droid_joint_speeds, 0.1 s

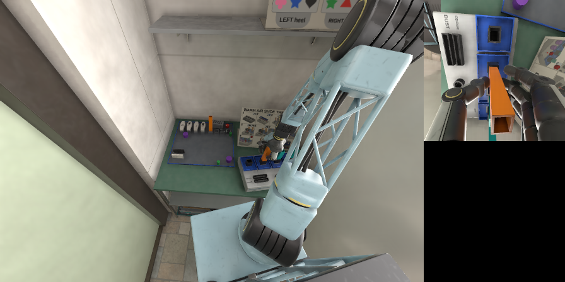R joints 43 28 9 132 -3 17 -27, 464 -268 175, 8 1 -100, 99 -11 8, 17, tips 0 -20 176, 30 28 178, 0 20 180, -30 28 178. Torso joints 605. Base. Camera 15 186 952, 62 -14 -77, -22 -98 0

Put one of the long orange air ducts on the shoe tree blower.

[-0.01, 0.06, -0.02, 0.00, -0.01, -0.07, 0.00, 0.99, 0.000, 0.000, 0.000, 0.000, 0.000, 0.000, 0.000, 0.000, 0.000, 0.000, 0.000, 0.000, 0.000, 0.000, 0.000, 0.00]
